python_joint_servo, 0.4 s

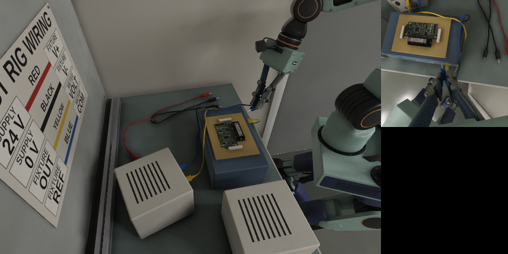R joints -27 -25 -23 132 6 56 -48, 330 54 970, 23 27 -93, 76 -65 0, 11. Torso joints 196. Base. Camera 344 666 1447, 24 -66 -71, -95 -30 -4
arm.servo_j([-0.465, -0.437, -0.403, 2.305, 0.103, 0.984, -0.830])
arm.gripper.move(0.011)
torso.move(0.196)
base.move(0.000, 0.000, 0.000)

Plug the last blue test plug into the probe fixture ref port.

arm.servo_j([-0.319, -0.521, -0.110, 2.529, 0.073, 0.792, -0.347])
arm.gripper.move(0.000)
